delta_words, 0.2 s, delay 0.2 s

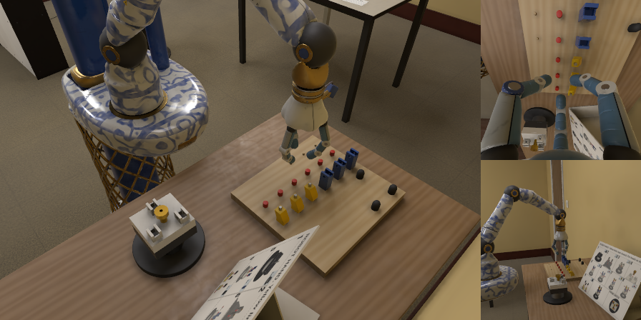R 118 551 573, -1 100 1, 26 1 -97, 35, tips 0 -25 147, 22 13 146, -22 13 147. Base. Camera 704, -1 71 71, 100 2 0

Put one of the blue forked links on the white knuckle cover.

R right 100 down 17 away 49 ccw 37 tipright 1 open 1t500500500i500500500m499500500 B500500500
